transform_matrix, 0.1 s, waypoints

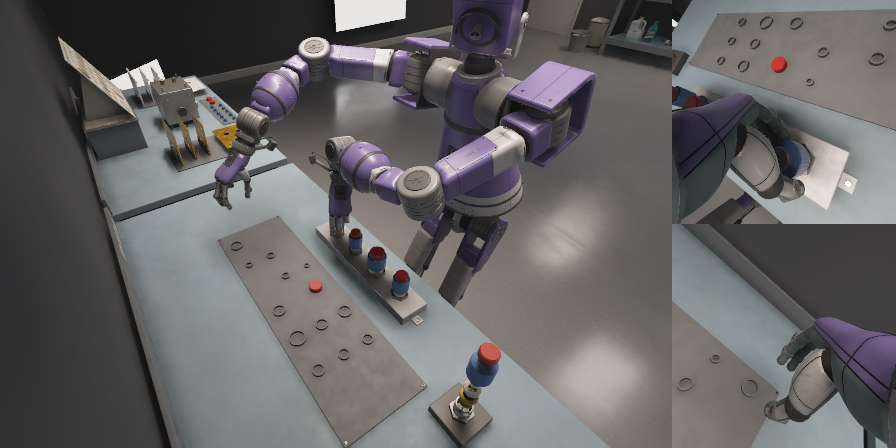R 592 -300 162, -1 0 -100, 98 17 -1, 50, tips 15 14 124, 24 80 126, 7 79 126, -10 40 66. L 353 -141 82, -19 -28 -94, -54 -77 34, 55, tips 15 -12 124, 24 -82 125, 7 -82 125, -10 -40 66. Base. Camera 814 573 789, -41 -64 -65, -83 55 -2
right matrix: -0.174 0.985 -0.008 0.592 0.985 0.174 0.002 -0.300 0.004 -0.008 -1.000 0.162; gripper: 0.050; thumb: 0.015 0.014 0.124; index: 0.024 0.080 0.126; middle: 0.007 0.079 0.126; ring: -0.010 0.040 0.066
left matrix: 0.823 -0.535 -0.192 0.353 -0.569 -0.774 -0.278 -0.141 0.000 0.338 -0.941 0.082; gripper: 0.055; thumb: 0.015 -0.012 0.124; index: 0.024 -0.082 0.125; middle: 0.007 -0.082 0.125; ring: -0.010 -0.040 0.066
base: 0.000 0.000 0.000

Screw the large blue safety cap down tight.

right matrix: -0.174 0.985 -0.004 0.592 0.985 0.174 0.000 -0.300 0.001 -0.004 -1.000 0.162; middle: 0.007 0.080 0.126; ring: -0.010 0.040 0.065
left matrix: 0.812 -0.549 -0.197 0.354 -0.583 -0.765 -0.274 -0.142 0.000 0.338 -0.941 0.082; gripper: 0.042; thumb: 0.015 -0.020 0.124; index: 0.024 -0.073 0.125; middle: 0.007 -0.074 0.125; ring: -0.010 -0.041 0.065
base: -0.001 0.000 0.000
